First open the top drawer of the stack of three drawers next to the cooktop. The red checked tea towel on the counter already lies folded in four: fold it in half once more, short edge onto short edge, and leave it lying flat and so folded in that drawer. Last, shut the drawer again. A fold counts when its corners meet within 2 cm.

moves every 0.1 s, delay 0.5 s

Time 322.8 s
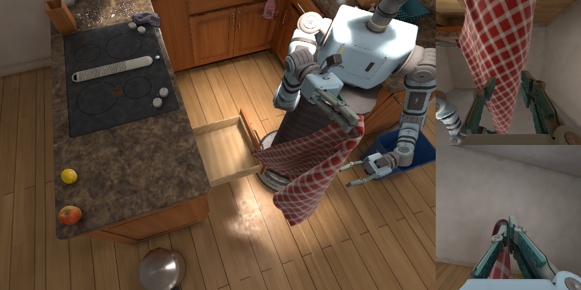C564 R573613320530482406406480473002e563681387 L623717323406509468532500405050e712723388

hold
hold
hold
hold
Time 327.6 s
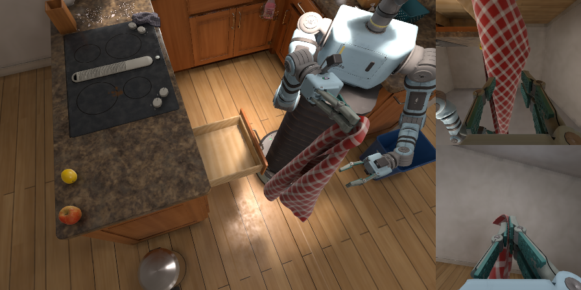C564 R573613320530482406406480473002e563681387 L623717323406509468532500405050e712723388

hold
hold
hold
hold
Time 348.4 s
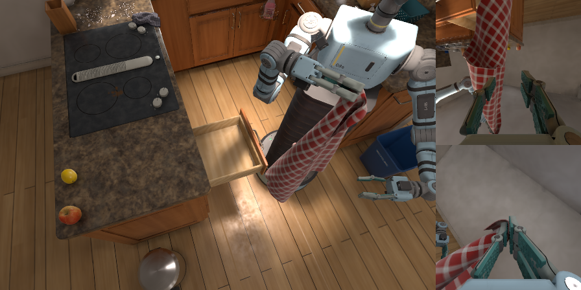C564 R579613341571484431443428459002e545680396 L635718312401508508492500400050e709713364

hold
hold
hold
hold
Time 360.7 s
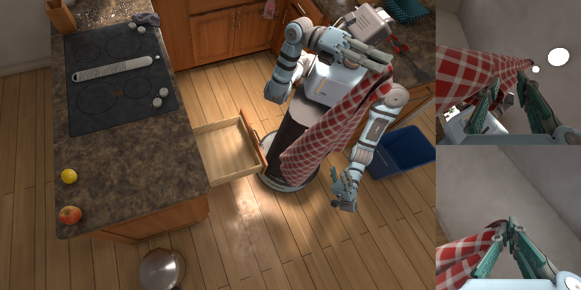C564 R595606355567482428448419471002e554676391 L616720327455418536558442442034e666758360

hold
hold
hold
hold
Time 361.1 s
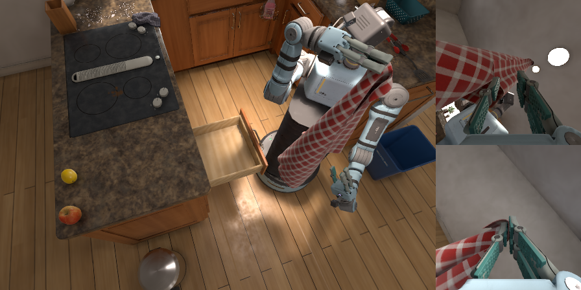C564 R595606355567482428448419471002e554676391 L616720327455418536558442442034e666758360

hold
hold
hold
hold
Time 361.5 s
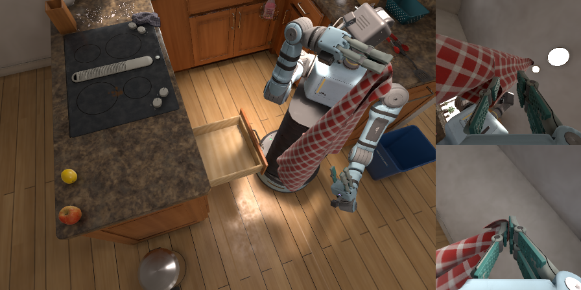C564 R595606355567482428448419471002e554676391 L616720327455419536558442442034e666758360

hold
hold
hold
hold
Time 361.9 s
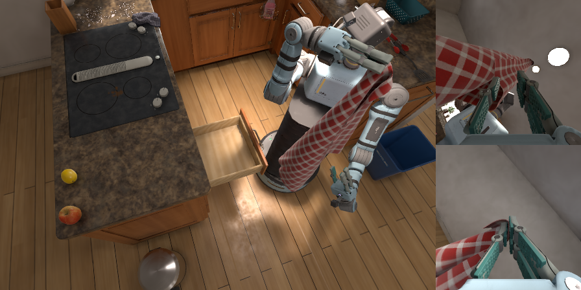C564 R595606355567482428448419471002e554676391 L616720327455419536558442442034e666758360

hold
hold
hold
hold
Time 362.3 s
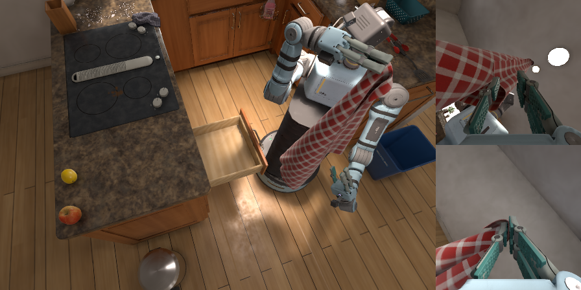C564 R595606355567482428448419471002e554676391 L616720327455419536558442442034e666758360

hold
hold
hold
hold
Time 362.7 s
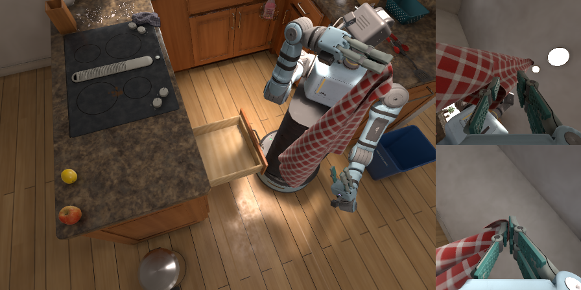C564 R595606355567482428448419471002e554676391 L616720327455419536558442442034e666758360

hold
hold
hold
hold
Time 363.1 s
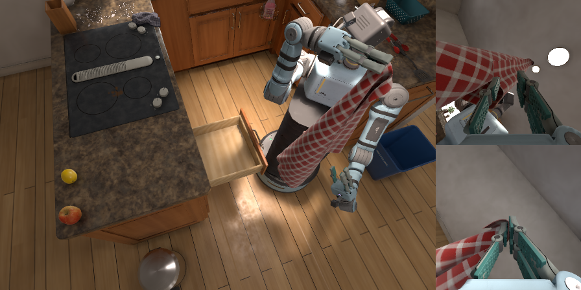C564 R595606355567482428448419471002e554676391 L616720327455419536558442442034e666758360

hold
hold
hold
hold
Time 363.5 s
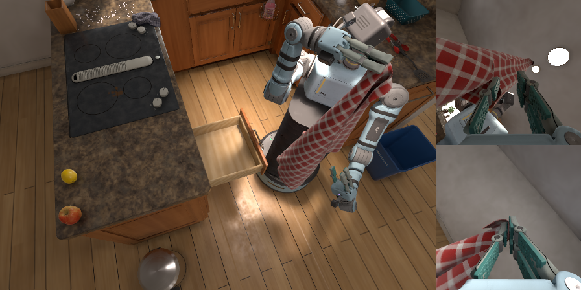C564 R595606355567482428448419471002e554676391 L616720327455419536558442442034e666758360

hold
hold
hold
hold
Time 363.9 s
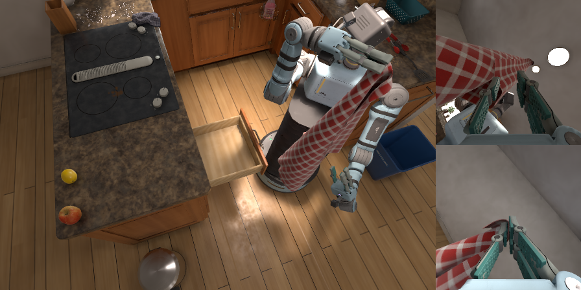C564 R595606355567482428448419471002e554676391 L616720327455419536558442442034e666758360

hold
hold
hold
hold
hold
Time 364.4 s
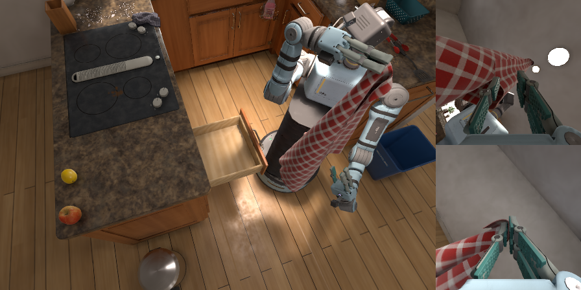C564 R595606355567482428448419471002e554676391 L616720327455419536558442442034e666758360

hold
hold
hold
hold
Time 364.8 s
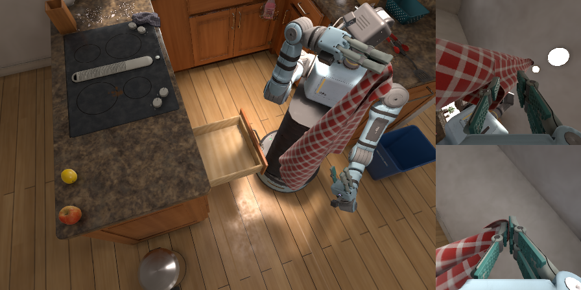C564 R595606355567482428448419471002e554676391 L616720327455419536558442442034e666758360

hold
hold
hold
R501500501 L496497501501501501500
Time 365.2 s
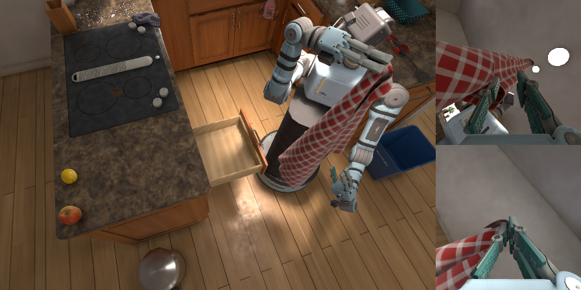C564 R595606355567482428448419471002e554676391 L616720327455419536558442442034e666758360

R502500503 L493494502501501502500
R503499504 L491493503501501502500
R503499504 L491494503501501502500
R503499504 L491495503502502502500
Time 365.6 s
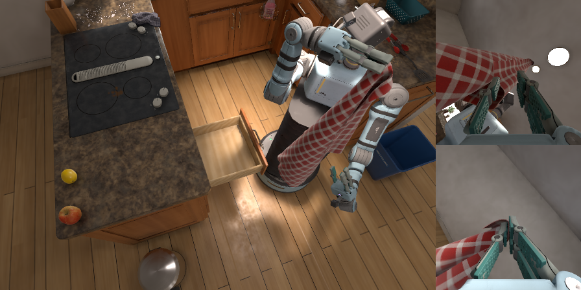C564 R595606355567482428448419471002e554676391 L616720327455419536558442442034e666758360

R503499503 L492495503502502502500
R504499503 L492494503502501502500
R504500503 L491493503502501502500
R503500504 L491494504501501502500
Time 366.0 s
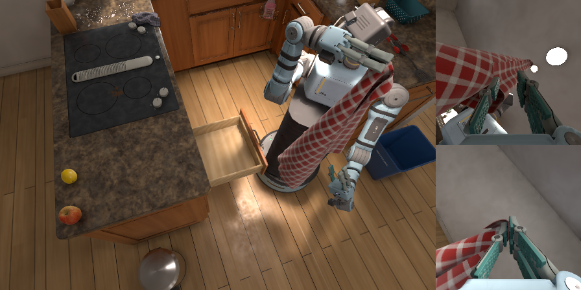C564 R596606356567482428448420471002e554676391 L613718328458417536558445441034e664757361

R503500504 L492494505501501502500
R503500504 L493494505502501502500
R504500503 L494494505502501502500
R504500503 L494494505501501502500
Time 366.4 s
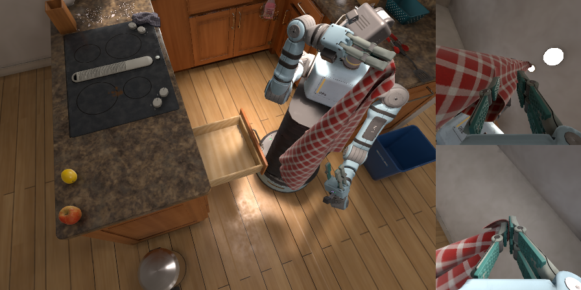C564 R597606357567482428448420471002e555675391 L609716329461414534559448438033e660757362

R504500503 L494494506501501502500
R504500504 L495494506502501501500
R503499504 L496495506502501501500
R503499504 L496495506501501502500
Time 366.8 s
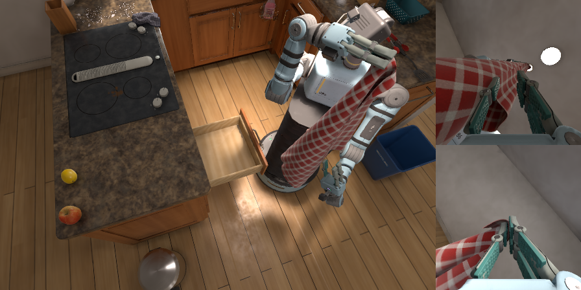C564 R599606359567482428448420471002e555675391 L605713331465412533559452435034e656757364

R504500503 L496495505501501502500
R504500503 L496494505501501502500
R503500503 L496495506502501502500
R503499504 L496495507502501502500
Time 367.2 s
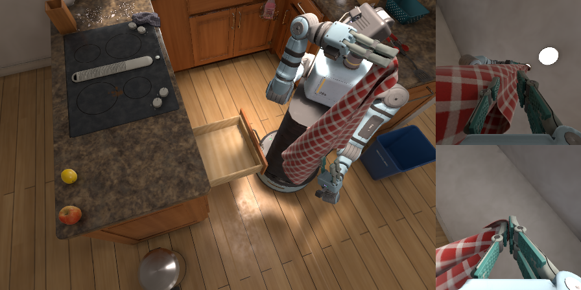C564 R600606360567482428448419471002e556675391 L603711333467411532559455434034e654757366

R503499504 L496495506501501502500
L498496504
hold
L500500500
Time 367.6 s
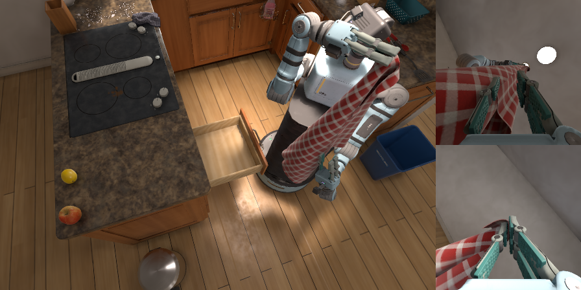C564 R602606361567482428448419471002e556675390 L601708335471409531560458432034e651757368

hold
hold
hold
hold
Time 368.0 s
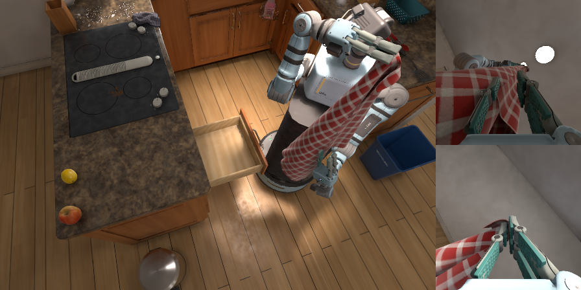C564 R602606362567482428448419471002e557674390 L600707338473408529560460431034e649758371

hold
hold
hold
hold
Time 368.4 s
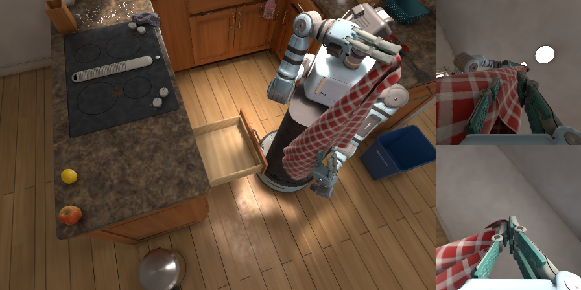C564 R602606362567482428448419471002e557674390 L600707338473408529560460431034e649758371

hold
hold
hold
hold
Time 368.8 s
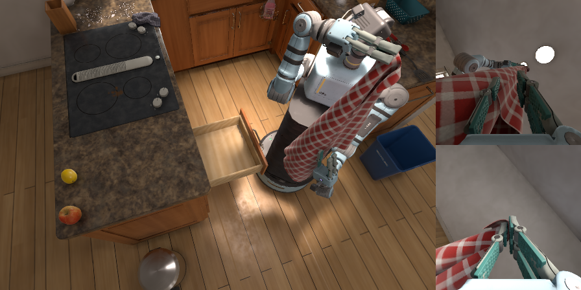C564 R602606362567482428448419471002e557674390 L600707338473408529560460431034e649758371

hold
hold
hold
hold
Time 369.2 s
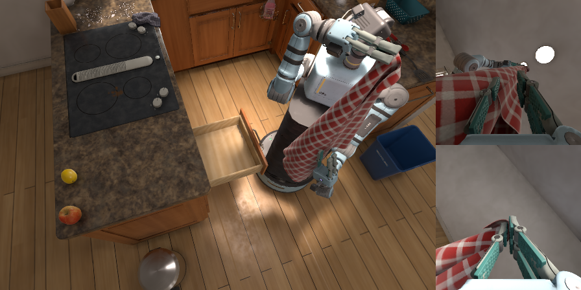C564 R602606362567482428448419471002e557674390 L600707338473408529560460431034e649758371

hold
hold
hold
hold
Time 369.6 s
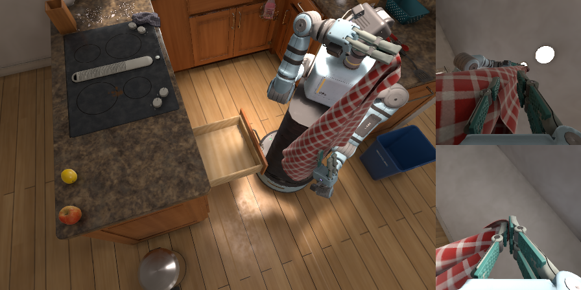C564 R602606362567482428448419471002e557674390 L600707338473408529560460431034e649758371

hold
hold
hold
hold
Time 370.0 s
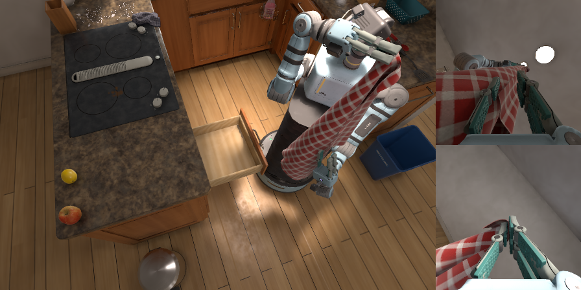C564 R602606362567482428448419471002e557674390 L600707338473408529560460431034e649758371

hold
hold
hold
hold
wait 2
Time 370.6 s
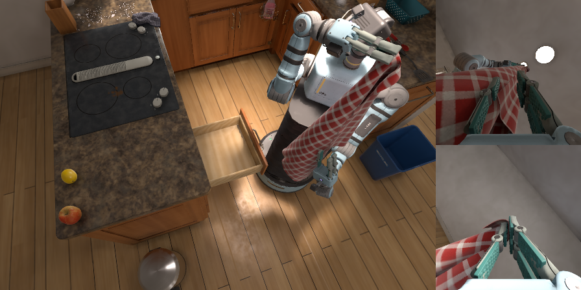C564 R602606362567482428448419471002e557674390 L600707338473408529560460431034e649758371

hold
hold
hold
hold
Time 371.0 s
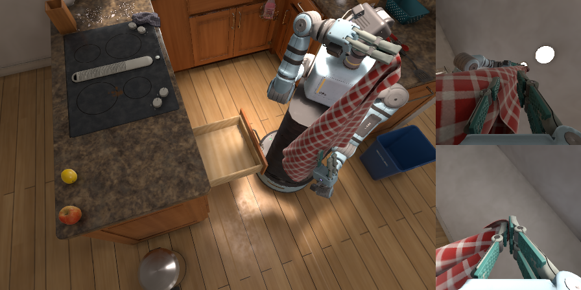C564 R602606362567482428448419471002e557674390 L600707338473408529560460431034e649758371

hold
hold
hold
hold
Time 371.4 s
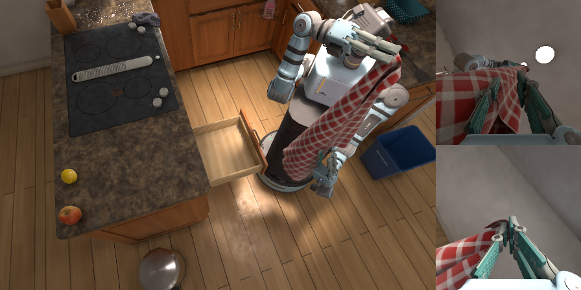C564 R602606362567482428448419471002e557674390 L600707338473408529560460431034e649758371

hold
L504506497501500500522
L508512494
L509514493
L509512493
L510511493500500500500
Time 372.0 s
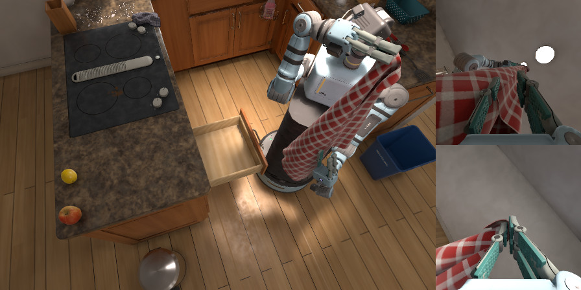C564 R602606362567482428448419471002e557674390 L600707338473408529560460431034e649758371

L511510495500499499500
L513508501
L516505507
L517503512
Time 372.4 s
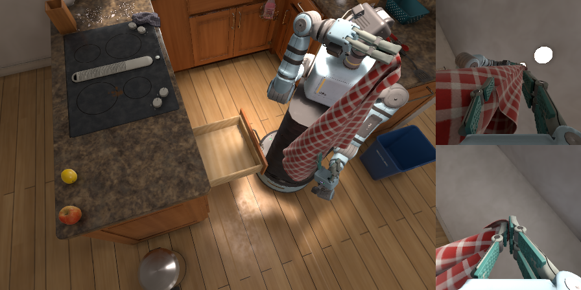C564 R602606362567482428448419471002e557674390 L603711335473408529560461430055e651758369

L517501514
L517501515
L518501516500501501500
L517501515
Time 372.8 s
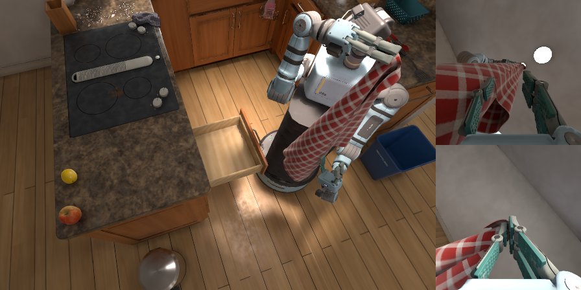C564 R602606362567482428448419471002e557674390 L608715334471408528560460431055e655759369

L517500514
L517500514
L517499514
L513496512
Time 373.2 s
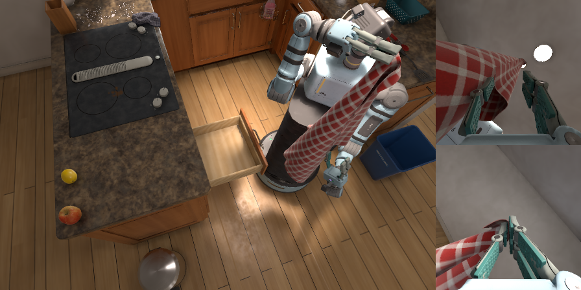C564 R602606362567482428448419471002e557674390 L615716340471409528560460431055e661765375

L507492510
L501489506
L498488504
L497488503
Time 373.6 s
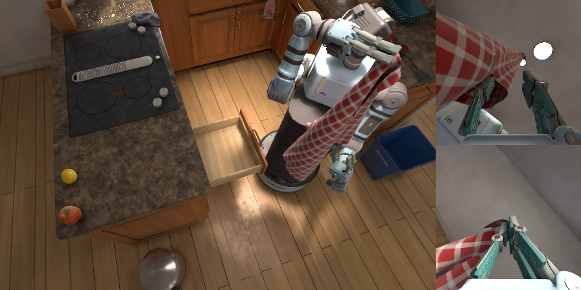C564 R602606362567482428448419471002e557674390 L623716346471408528560460431055e667769382

L497488503
L498488503
L498489502
L499493501
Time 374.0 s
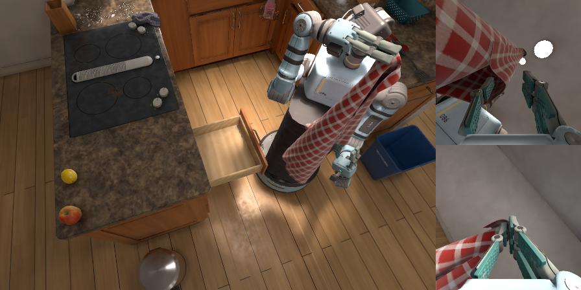C564 R602606362567482428448419471002e557674390 L625712349472408528560460431055e670771386

hold
hold
hold
hold
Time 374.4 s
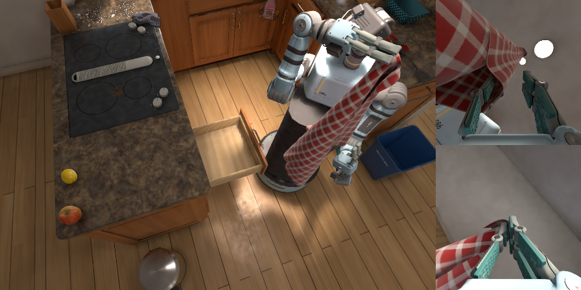C564 R602606362567482428448419471002e557674390 L624707351472408528560460430055e668771387

hold
hold
hold
hold
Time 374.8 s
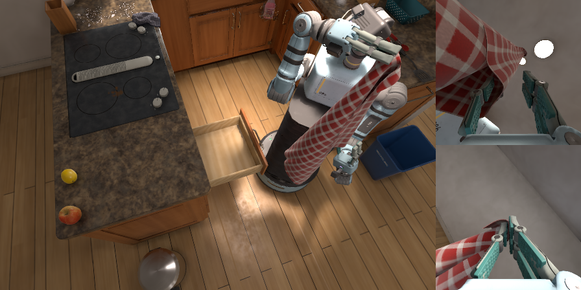C564 R602606362567482428448419471002e557674390 L623706351472408528560460430056e667770387

hold
hold
hold
hold
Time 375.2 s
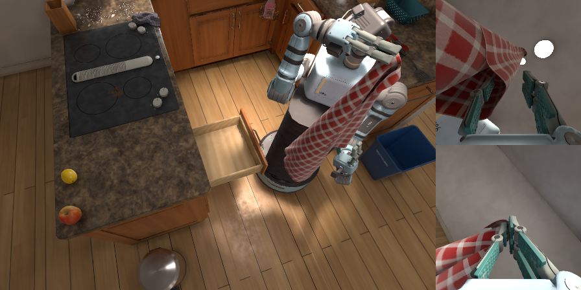C564 R602606362567482428448419471002e557674390 L624706351472408528560460430056e667770387

hold
hold
hold
hold
hold
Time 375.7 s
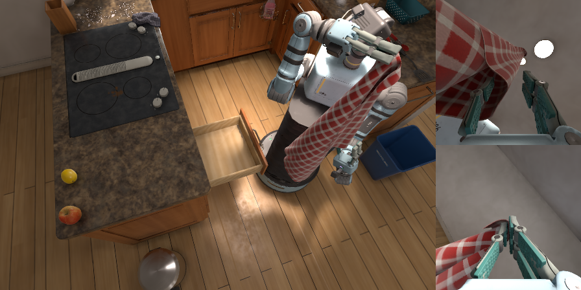C564 R602606362567482428448419471002e557674390 L624706351472408528560460430056e667770387

hold
hold
hold
hold
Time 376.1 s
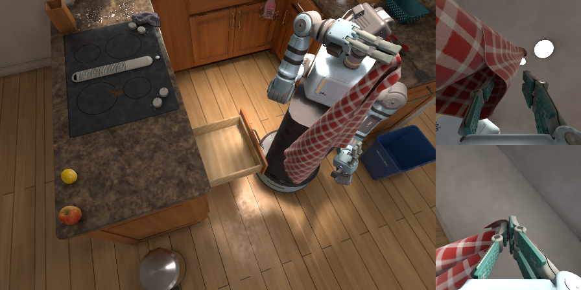C564 R602606362567482428448419471002e557674390 L624706351472408528560460430056e667770387

hold
hold
hold
hold
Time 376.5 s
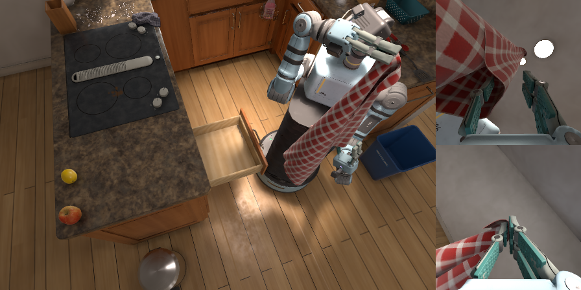C564 R602606362567482428448419471002e557674390 L624706351472408528560460430056e667770387

hold
hold
hold
hold
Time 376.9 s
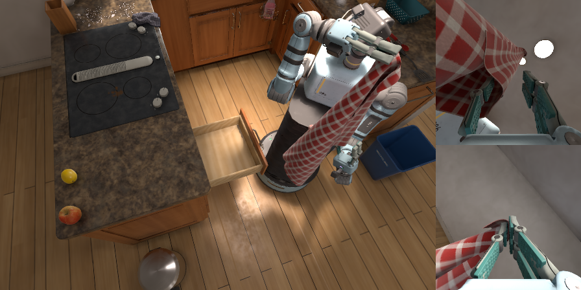C564 R602606362567482428448419471002e557674390 L624706351472408528560460430056e667770387

hold
hold
hold
hold
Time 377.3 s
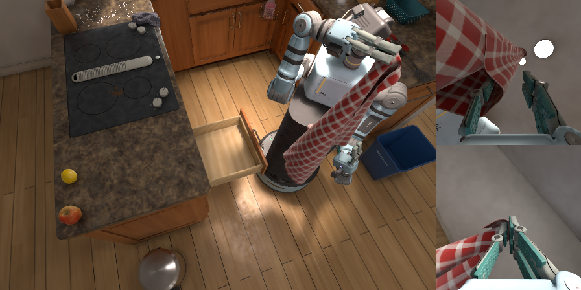C564 R602606362567482428448419471002e557674390 L624706351472408528560460430056e667770387

hold
hold
hold
hold
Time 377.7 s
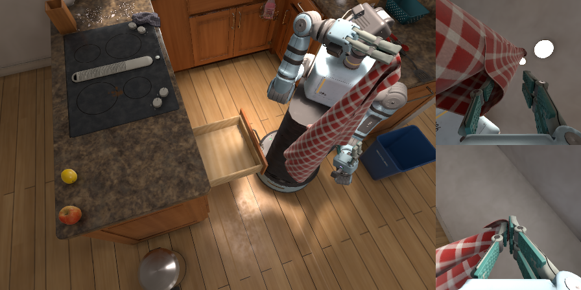C564 R602606362567482428448419471002e557674390 L624706351472408528560460430056e667770387

hold
hold
hold
hold
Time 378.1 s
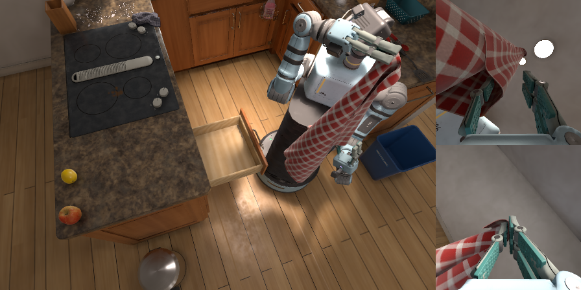C564 R602606362567482428448419471002e557674390 L624706351472408528560460430056e667770387

hold
L498499497
L496498493
L495498491
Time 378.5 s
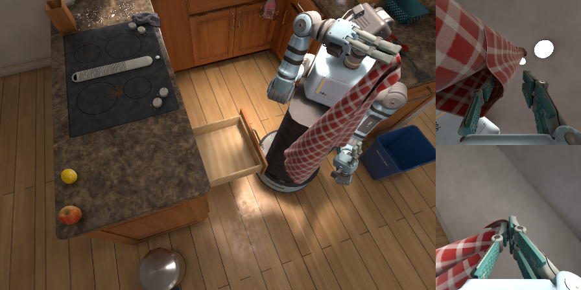C564 R602606362567482428448419471002e557674390 L624706351472408528560460430056e667770387

L495499491
L495498492
L495498492
L495498493
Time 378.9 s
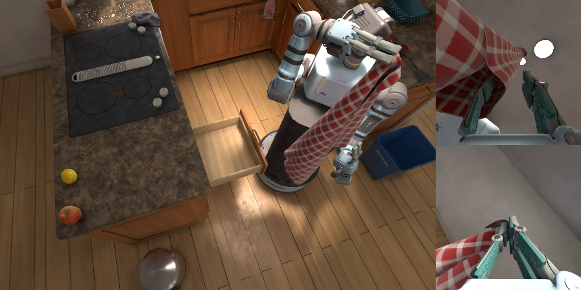C564 R602606362567482428448419471002e557674390 L623706350472408528560460430055e667770386

L494499493
L493500493
L492500493
L492500493
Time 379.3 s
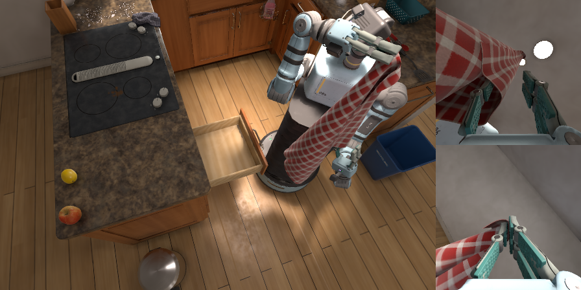C564 R602606362567482428448419471002e557674390 L621705346472408529560460430055e665769382

L493500493
L493499493
L493499494
L493499493
